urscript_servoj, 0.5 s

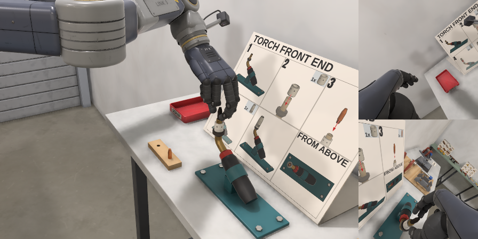R joints 33 89 -94 69 53 -105 114, 589 -329 173, 1 -9 -100, 14 -99 9, 24, tips 15 27 125, 24 66 126, 6 66 126, -10 40 66, -22 39 60. L joints -44 74 22 89 -45 -116 -6, 520 31 359, 0 0 -100, -100 0 0, 96, tips 15 12 123, 21 -106 124, 4 -106 125, -13 -107 122, -28 -104 102. Torso joints 654. Base. Camera 206 -890 524, 40 78 -48, 89 -45 0
servoj([0.5770, 1.5601, -1.6384, 1.1997, 0.9234, -1.8328, 1.9867]) # right
rq_move(190) # right
set_thumb([0.015, 0.027, 0.125]) # right
set_index([0.024, 0.066, 0.126]) # right
set_middle([0.006, 0.066, 0.126]) # right
set_ring([-0.010, 0.040, 0.066]) # right
set_little([-0.022, 0.039, 0.060]) # right
servoj([-0.7633, 1.3000, 0.3853, 1.5497, -0.7779, -2.0208, -0.0973]) # left
rq_move(0) # left
set_thumb([0.015, 0.012, 0.123]) # left
set_index([0.021, -0.106, 0.124]) # left
set_middle([0.004, -0.106, 0.125]) # left
set_ring([-0.013, -0.107, 0.122]) # left
set_little([-0.028, -0.104, 0.102]) # left
set_torso([0.654])
set_base([0.000, 0.000, 0.0000])

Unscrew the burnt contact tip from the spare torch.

servoj([0.4834, 1.5298, -1.6100, 1.0282, 0.9347, -1.9342, 2.1007]) # right
set_thumb([0.015, 0.027, 0.124]) # right
set_index([0.024, 0.066, 0.125]) # right
set_middle([0.006, 0.067, 0.126]) # right
set_little([-0.021, 0.039, 0.059]) # right
servoj([-0.7638, 1.3004, 0.3846, 1.5504, -0.7783, -2.0218, -0.0971]) # left
